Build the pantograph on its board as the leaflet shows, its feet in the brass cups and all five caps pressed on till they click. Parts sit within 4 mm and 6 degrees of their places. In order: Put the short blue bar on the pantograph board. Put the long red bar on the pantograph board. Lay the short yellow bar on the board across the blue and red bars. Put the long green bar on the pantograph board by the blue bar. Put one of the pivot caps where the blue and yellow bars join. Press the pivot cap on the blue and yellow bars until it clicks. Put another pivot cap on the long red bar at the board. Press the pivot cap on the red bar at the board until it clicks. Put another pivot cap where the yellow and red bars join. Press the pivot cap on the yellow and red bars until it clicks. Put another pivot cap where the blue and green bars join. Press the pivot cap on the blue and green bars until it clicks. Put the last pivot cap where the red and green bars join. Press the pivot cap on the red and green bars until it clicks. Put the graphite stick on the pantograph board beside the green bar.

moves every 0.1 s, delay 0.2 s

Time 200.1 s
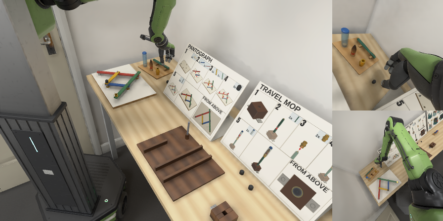C540 R502653539499600501554499584032t515523624i523570625m506570626r490540566e497541483

hold
hold
hold
hold
hold
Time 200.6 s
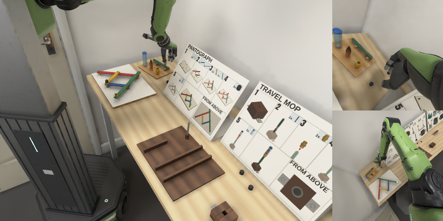C540 R503653540499600501555500583032t515523624i523570625m506570626r490540566e497541484

R499499500
hold
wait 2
R500501500
R500506500e500506501
R500514500e500514500
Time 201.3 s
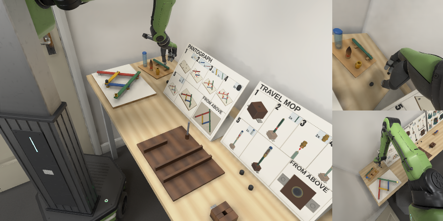C540 R503653540499600501555499583032t515523624i523570625m506570626r490540566e497541484

R499521500e499520503
R500526501e497521510
R500528501e497521510
R500526500e498522506
R500524500e499522503
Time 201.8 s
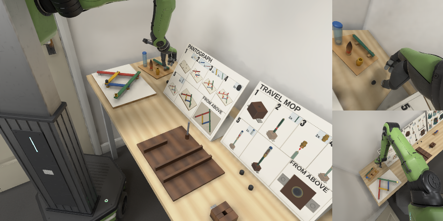C540 R503663540499600500556501583032t515523624i523570625m506570626r490540566e496551487

R500524500e499522502
R500524500e500522502
R500523500e500522500
R500524500e500522500
R499524500e500522501
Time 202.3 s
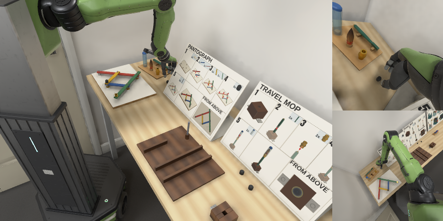C540 R503676540499600499556501583032t515523624i523570625m506570626r490540566e496563487

R499520500e501522495
R500514500e503520489
R500506500
hold
R499499500
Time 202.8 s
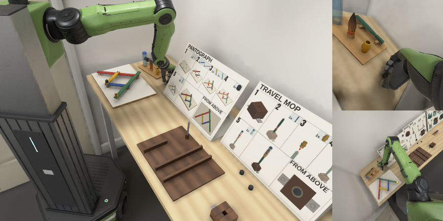C540 R503686540499600501555500583032t515523624i523570625m506570626r490540566e497573485

hold
hold
Rt500503500i500497500m500496500
Rt500505500i500495500m500495500
Ri500495500m500494500
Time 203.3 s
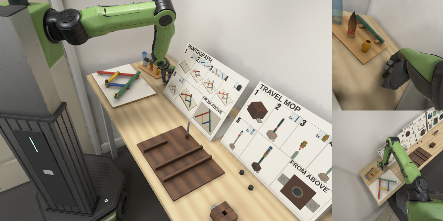C540 R503686540499600501555500583032t515523624i523570625m506570626r490540566e497573485

Rt500504500i500495500m500494500
Rt500504500i500495500m500494500
Rt500504500i500495500m500494500
Rt500504500i500495500m500494500
Rt500504500i500495500m500494500
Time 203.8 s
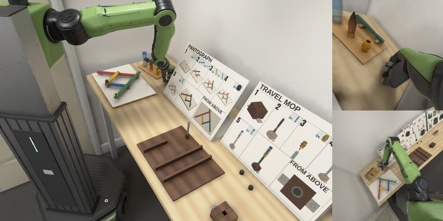C540 R503686540499600501555500583016t515530624i523562626m506561626r490540566e497573485

Rt500499500i500494500m500497500
Rt500507498i500497499m500497498r500500499
Rt501515495i499495497m500495496r500500497
Rt502522492i498493496m500492495
Rt502519493i498492496r500500497
